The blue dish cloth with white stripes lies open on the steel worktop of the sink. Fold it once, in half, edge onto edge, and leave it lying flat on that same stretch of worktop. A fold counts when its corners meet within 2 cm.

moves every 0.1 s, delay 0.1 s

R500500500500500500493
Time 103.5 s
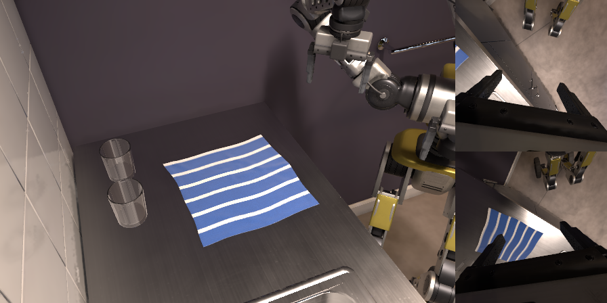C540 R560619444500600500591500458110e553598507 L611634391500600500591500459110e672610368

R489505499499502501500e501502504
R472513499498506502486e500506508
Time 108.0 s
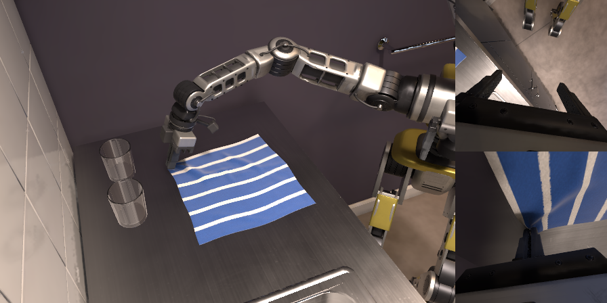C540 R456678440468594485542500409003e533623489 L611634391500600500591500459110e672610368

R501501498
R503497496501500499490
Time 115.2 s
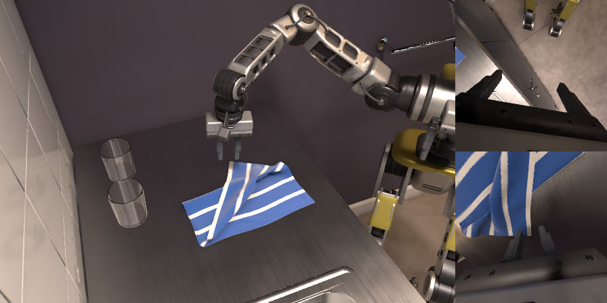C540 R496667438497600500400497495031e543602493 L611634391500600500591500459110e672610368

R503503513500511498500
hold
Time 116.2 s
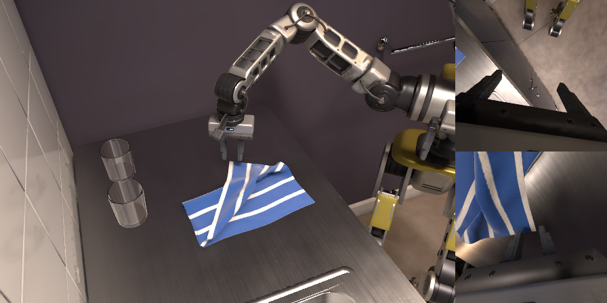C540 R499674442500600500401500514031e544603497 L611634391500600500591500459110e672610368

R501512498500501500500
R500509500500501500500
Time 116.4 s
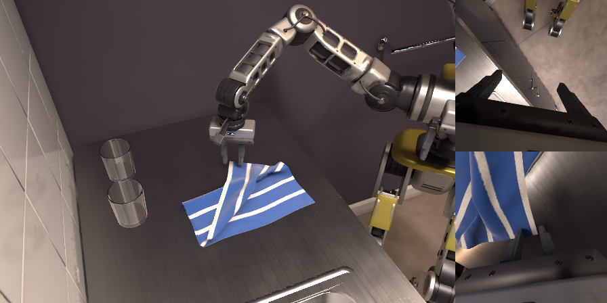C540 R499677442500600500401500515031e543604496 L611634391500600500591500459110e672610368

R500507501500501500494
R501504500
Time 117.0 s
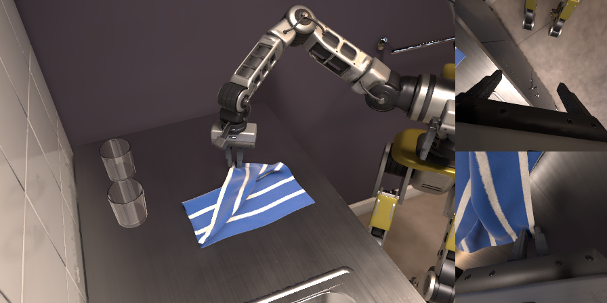C540 R500679441500600500401500516012e543605496 L611634391500600500591500459110e672610368

R504502500500500500494
R505502499500500500494
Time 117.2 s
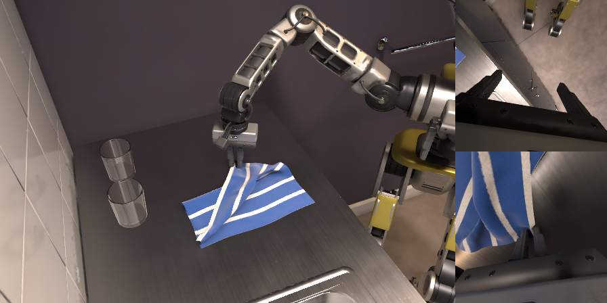C540 R501679441500600499401500516005e543604497 L611634391500600500591500459110e672610368

R505502499
R504502500
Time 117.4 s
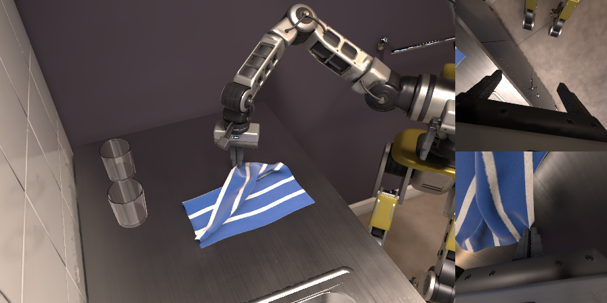C540 R502679441499600499401499516003e543604497 L611634391500600500591500459110e672610368

R503502500
R503497497501503500500
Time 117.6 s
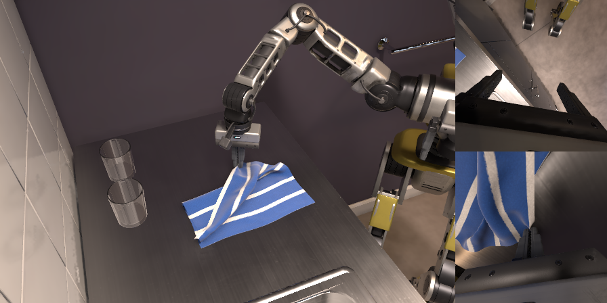C540 R503679441499600499401499516003e544604497 L611634391500600500591500459110e672610368

R505491494503507502500
R507482490504511504500
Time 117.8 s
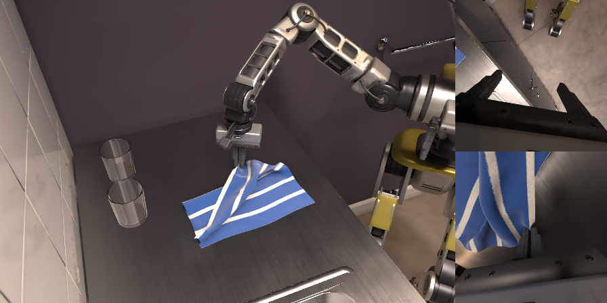C540 R503678440499600501402499519003e544603497 L611634391500600500591500459110e672610368

R509476487504514506500
R510475486504515506500
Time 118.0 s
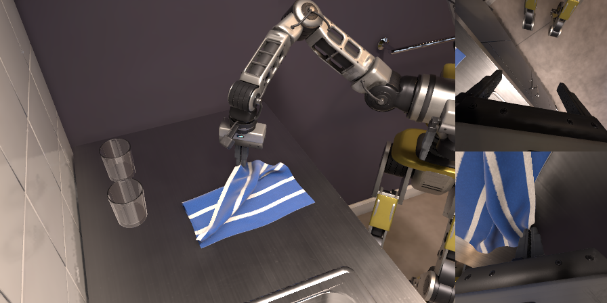C540 R505673438495600504404495528003e545600494 L611634391500600500591500459110e672610368

R511476485504515506500e510483483
R512477484504516506500e505491486
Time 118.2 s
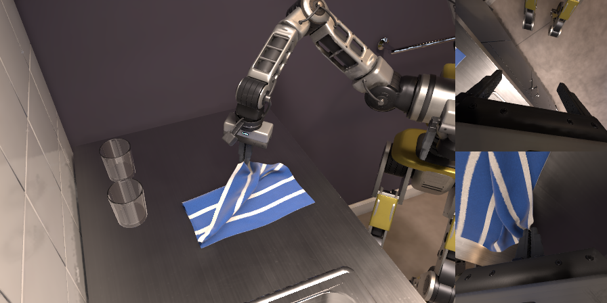C540 R507668435492599508408489538003e548595490 L611634391500600500591500459110e672610368

R513479484504516506500e501495486
R515482482504515506500e499497484
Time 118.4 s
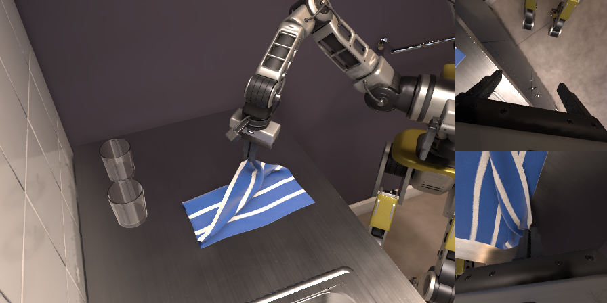C540 R510663431488599512414484548003e549592487 L611634391500600500591500459110e672610368

R517484481505515506500e499498481
R519488482505516506500e499499479
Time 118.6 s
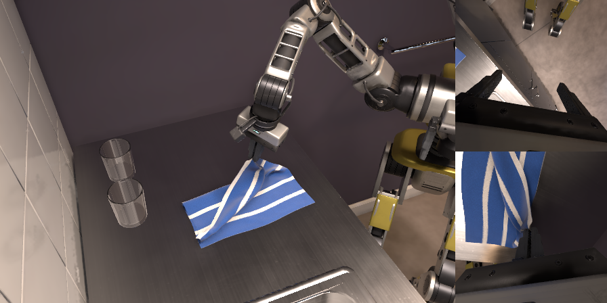C540 R513659427485597517421478557003e549591484 L611634391500600500591500459110e672610368

R520491483504516506500e499499479
R523495484504515506500e499500480
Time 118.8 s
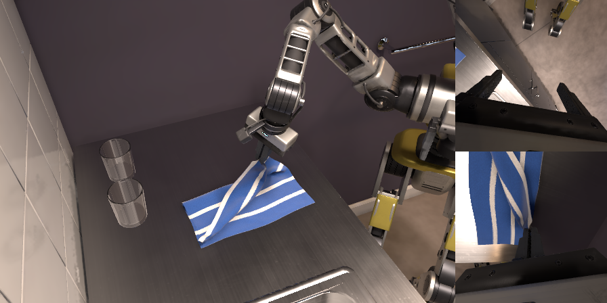C540 R517657423483596523429472565003e549591479 L611634391500600500591500459110e672610368

R525500486504515506500e498502479
R526505488504516506500e497504479
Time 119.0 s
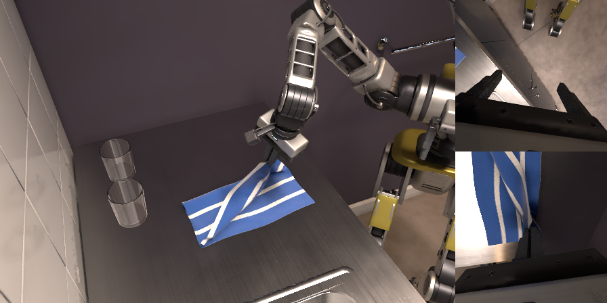C540 R522656420482594528438467571003e549591475 L611634391500600500591500459110e672610368

R526508489504516505500e497506478
R524510490504514505500e498506477
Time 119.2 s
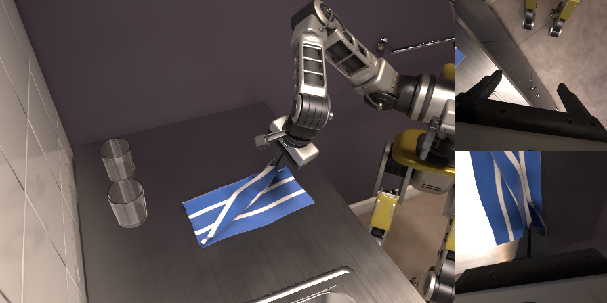C540 R528657417481593533449462577003e548592470 L611634391500600500591500459110e672610368

R521510491504512505500e499506479
R513507495502508503500e499504487
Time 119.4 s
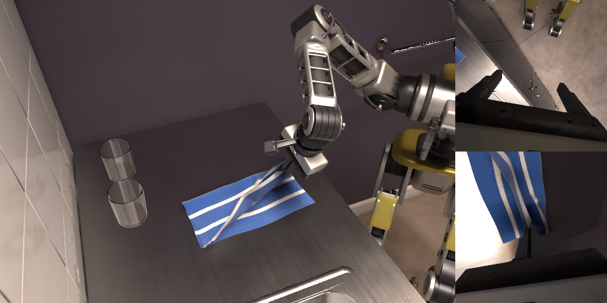C540 R533660415481591538458458580003e548593465 L611634391500600500591500459110e672610368

hold
hold
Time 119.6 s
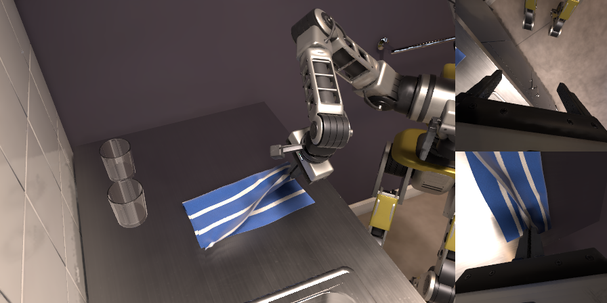C540 R535661414481590540463456582003e547594462 L611634391500600500591500459110e672610368

hold
hold
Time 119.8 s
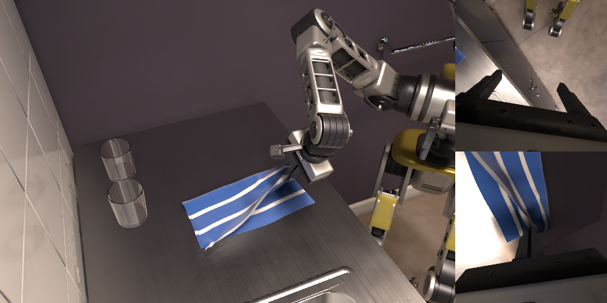C540 R535661414481590540463456582003e547594462 L611634391500600500591500459110e672610368

hold
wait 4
R506506497503500501500e499504490
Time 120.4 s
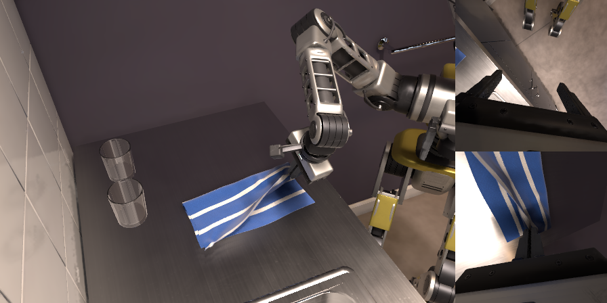C540 R535661414482590540462456582003e547594462 L611634391500600500591500459110e672610368

R512512493506500503500e498509480
R516518491508500504500e498513472
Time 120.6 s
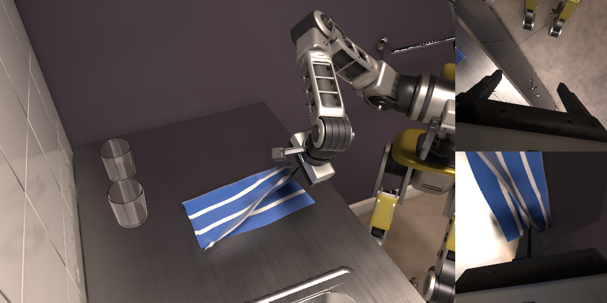C540 R537663412480588543463452580003e547596458 L611634391500600500591500459110e672610368

R516521491509500505500e501513469
R513522494509500504500e501515470
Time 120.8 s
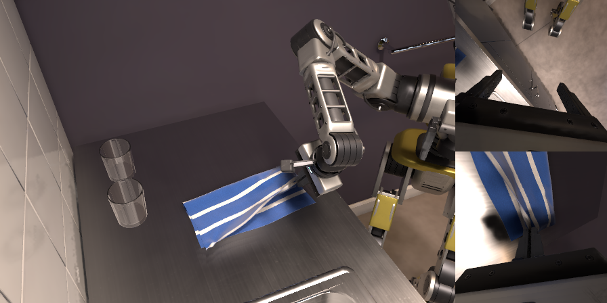C540 R540666411478585548464447577003e547597455 L611634391500600500591500459110e672610368

R510522496508501504500e500517475
R506520498506501503500e500514480
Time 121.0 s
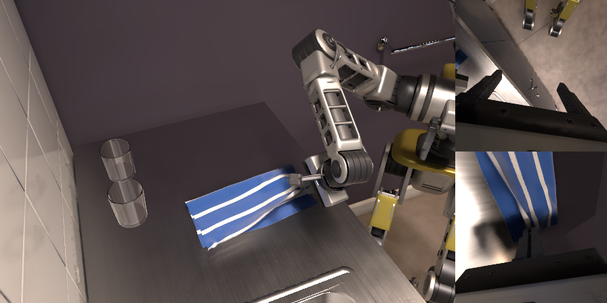C540 R543671410476581554466441573003e547600448 L611634391500600500591500459110e672610368

R504514499505500502514e500511485
R503505497503500501500e499508491
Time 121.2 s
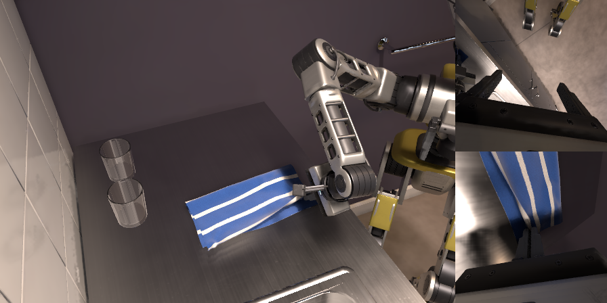C540 R544675409474578557468437571003e547603444 L611634391500600500591500459110e672610368

R503498494e499506495
R504498491e498508495
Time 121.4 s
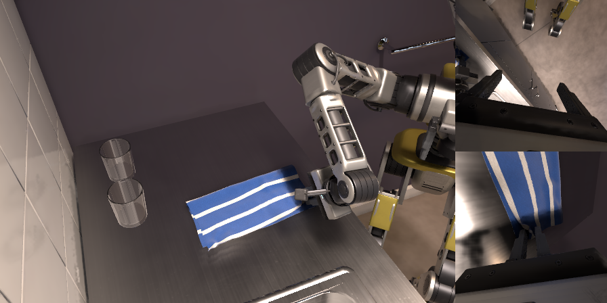C540 R544676408474576559469436570017e547605442 L611634391500600500591500459110e672610368

R506499488e498512493
R507497486e497516491
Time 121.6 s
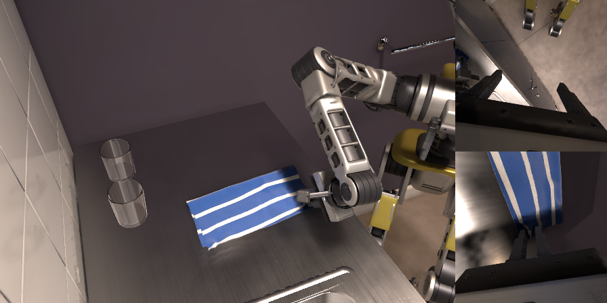C540 R545675406474577559469436570017e546607441 L611634391500600500591500459110e672610368

R508494484499500500507e497517490
R506486486497500499500e498507496
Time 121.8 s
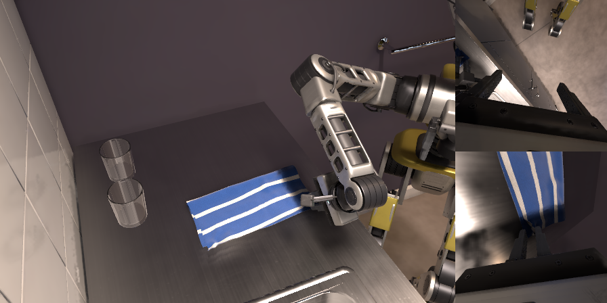C540 R547674403474577559468436570017e546610438 L611634391500600500591500459110e672610368

R504477489495500497510
R501467490492500496500
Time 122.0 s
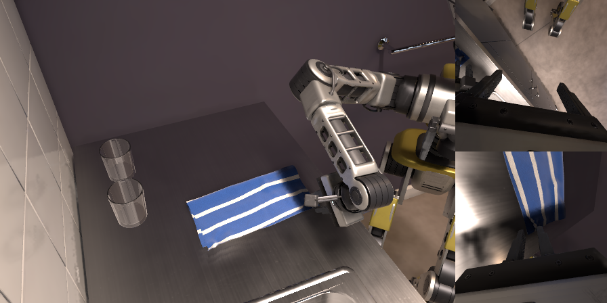C540 R548671400474578556468438572034e545612437 L611634391500600500591500459110e672610368

R498463490491500496506e505479512
R491462490490500495500e507477513
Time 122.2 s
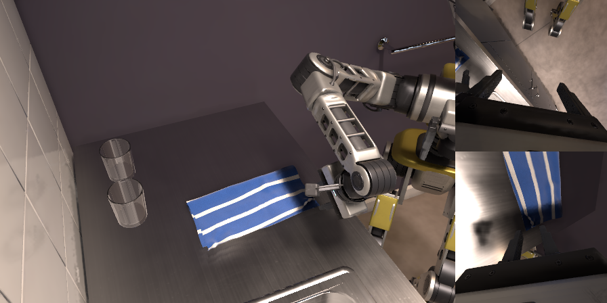C540 R548663398477583551466444575040e546609439 L611634391500600500591500459110e672610368

R485463491490500495506e505481514
R482464492490500496500
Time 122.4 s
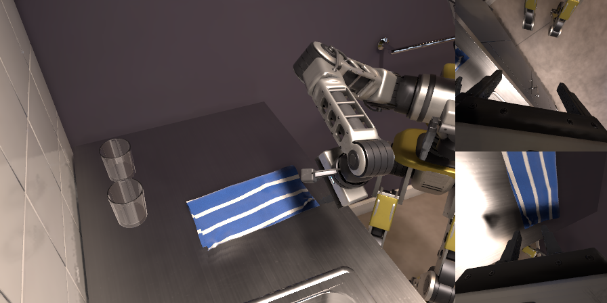C540 R546655396480587545464451579046e547604442 L611634391500600500591500459110e672610368

R481465493491500496504
R483469493492500496500
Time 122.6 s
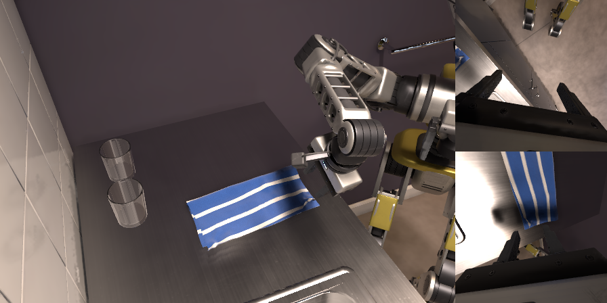C540 R542647394483591538463458583050e548601445 L611634391500600500591500459110e672610368

R486475494494500497500
R492486497497500499500
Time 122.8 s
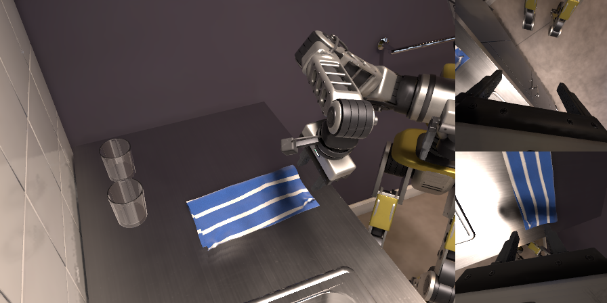C540 R538641393486593533462464585050e548600446 L611634391500600500591500459110e672610368

hold
hold
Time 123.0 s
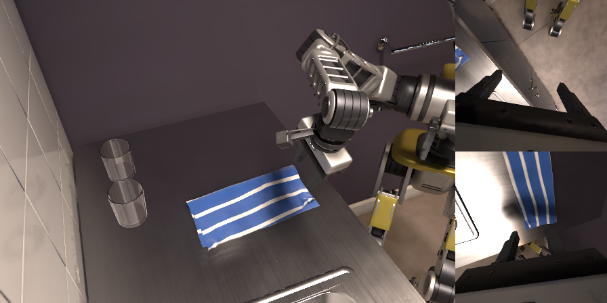C540 R537639392486594532462466586050e549599446 L611634391500600500591500459110e672610368

hold
R504511507497500499492
R507523514494500497481
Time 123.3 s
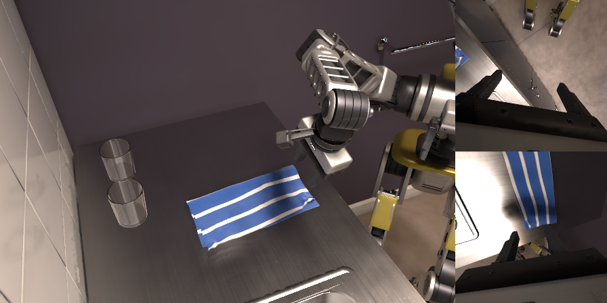C540 R537639392486594532462465586050e549599446 L611634391500600500591500459110e672610368

R509531521491501496500
R511535523490502495488
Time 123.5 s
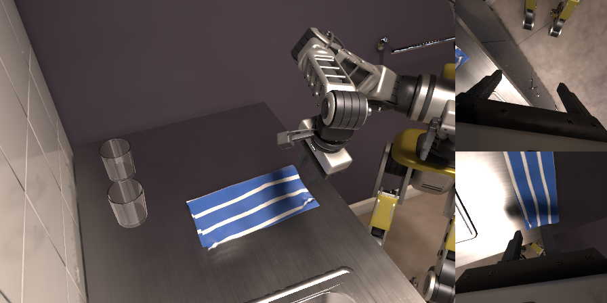C540 R538643395487595527461470587031e545600452 L611634391500600500591500459110e672610368

R512538525490502495500
R511539525490501495494e479528542
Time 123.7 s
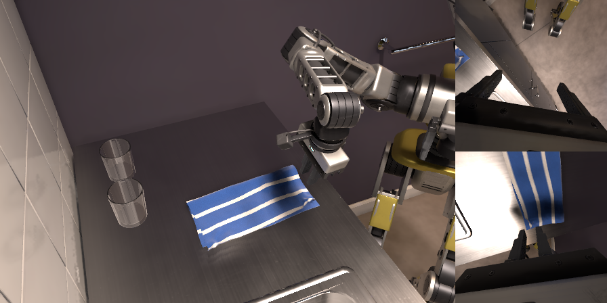C540 R541651400491597520461478589019e541603461 L611634391500600500591500459110e672610368

R510539520490501495500e482531537
R508538513490501495500e487529530
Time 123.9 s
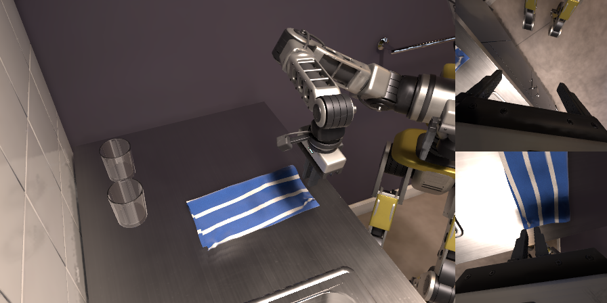C540 R543659406494599513462486591013e536609470 L611634391500600500591500459110e672610368

R505532506492501496500e492523520
R502525502495501497503
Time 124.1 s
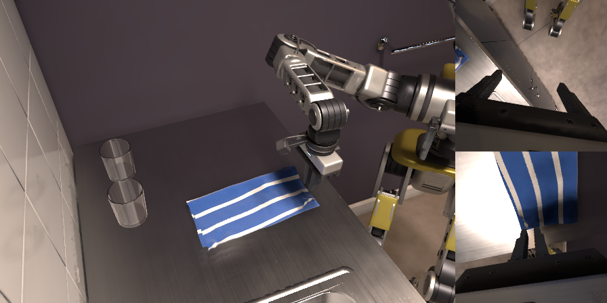C540 R545668409497600505462494592013e534615477 L611634391500600500591500459110e672610368

R501518499
R500512498499500500503
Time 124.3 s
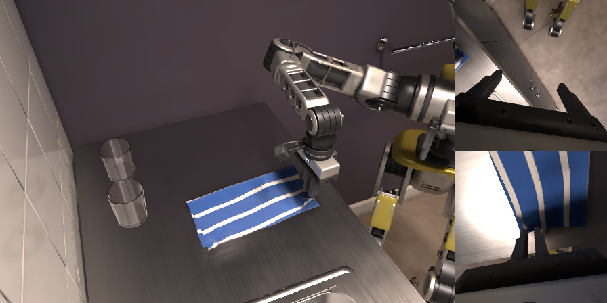C540 R546673409500600501463499593016e533619480 L611634391500600500591500459110e672610368

R501509498
R501507499
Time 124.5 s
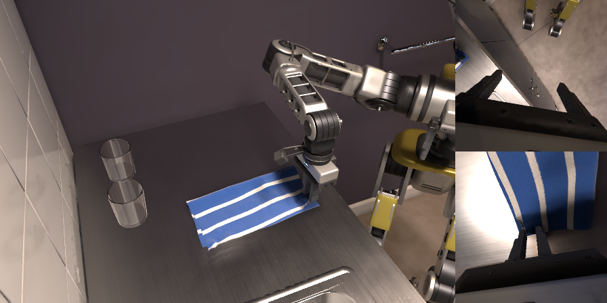C540 R546676409500600500463500593019e532620479 L611634391500600500591500459110e672610368

R500505499
R500504499500500500507
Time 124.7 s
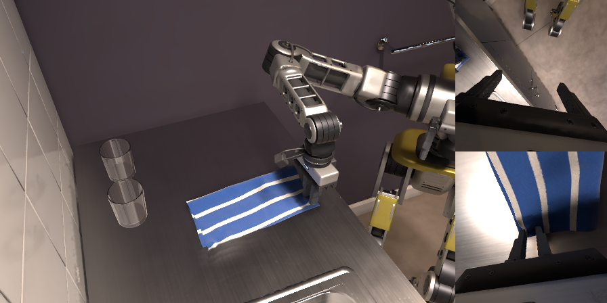C540 R546678408500600500463500593019e532620479 L611634391500600500591500459110e672610368

R500502498
R501501498500500500506
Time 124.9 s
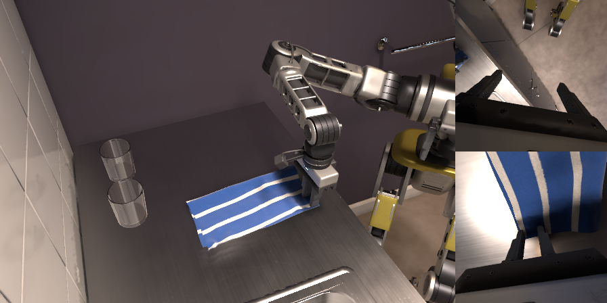C540 R546678408500600500463500593026e532620479 L611634391500600500591500459110e672610368

R501501497
R501501497
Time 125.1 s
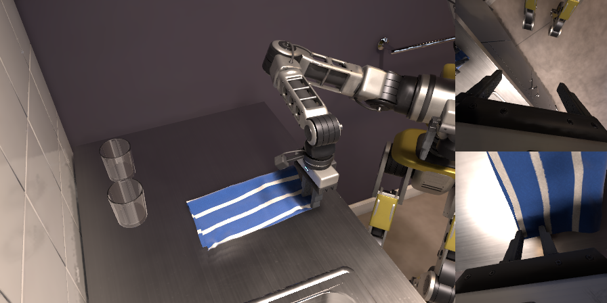C540 R546678408500600500463500593031e532620478 L611634391500600500591500459110e672610368

hold
R501499499
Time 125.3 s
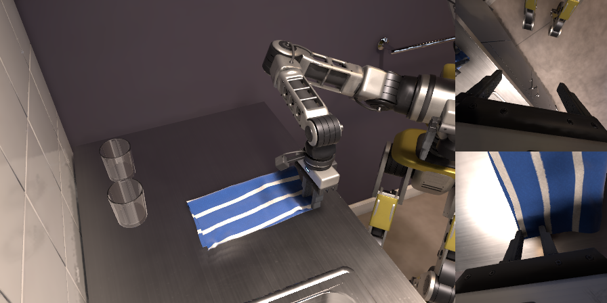C540 R546678407500600500463500593032e532619478 L611634391500600500591500459110e672610368

R500490500
R499479499500500500497
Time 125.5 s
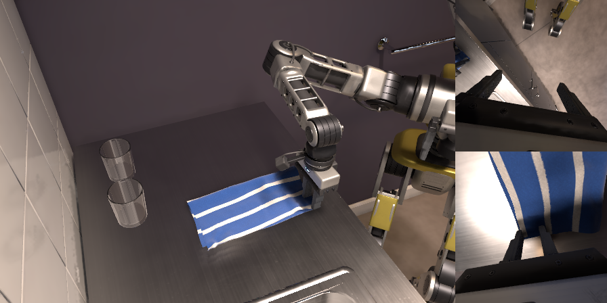C540 R547678407500600500463500593032e532619478 L611634391500600500591500459110e672610368

R493468496
R485463491500500502492e503490494
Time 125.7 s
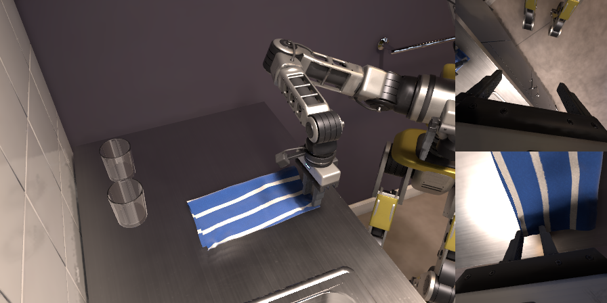C540 R546674407500600500463500593030e533618478 L611634391500600500591500459110e672610368

R471472483499500505500e503490488
R459485477499500507493
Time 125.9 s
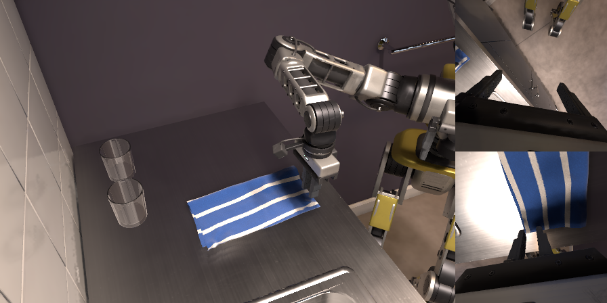C540 R543666405498600500463500593022e534615476 L611634391500600500591500459110e672610368

R453492474498499508500
R452495473498499508495
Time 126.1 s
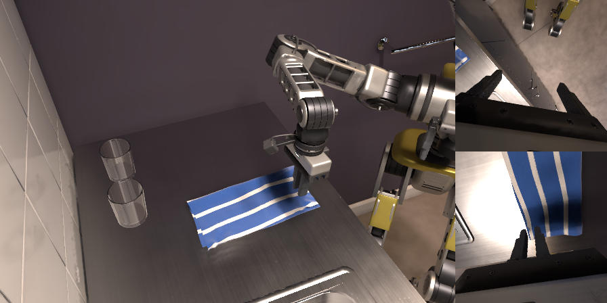C540 R535662400494600499463499593015e534613473 L611634391500600500591500459110e672610368

R452498473498500509500
R452501472498500509500
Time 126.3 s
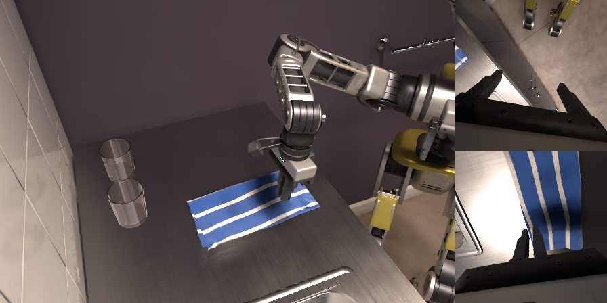C540 R524661395488599498462498593009e535611468 L611634391500600500591500459110e672610368

R452505472498500509500e504505471
R452509473498500509491
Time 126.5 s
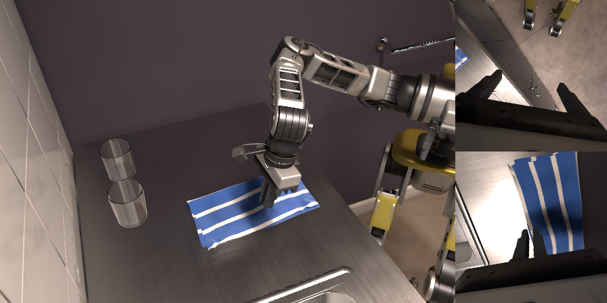C540 R514661389482598497462496593009e536611462 L611634391500600500591500459110e672610368

R453511473498499509500
R455511474498499509500
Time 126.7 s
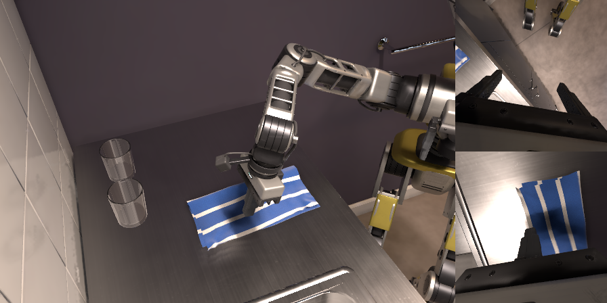C540 R504663384477597496463495593000e537612455 L611634391500600500591500459110e672610368

R462510478498500507500
R470507484498500506500
